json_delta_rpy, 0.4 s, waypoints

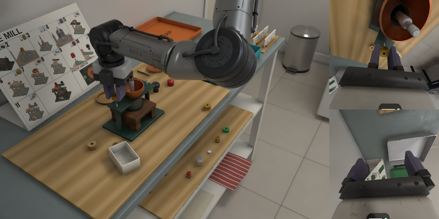R 583 -214 1225, 0 0 -100, 0 100 0, 94. L 258 2 1008, -1 0 -100, -21 98 0, 22. Base. Camera 829 525 1526, -68 -42 -60, -53 85 0

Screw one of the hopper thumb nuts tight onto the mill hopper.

{"left": {"position": {"x": 0.4, "y": -0.2, "z": -9.9}, "grip": 0.15}, "base": {"forward": -0.2, "left": 0.0, "turn_left": 0.0}}
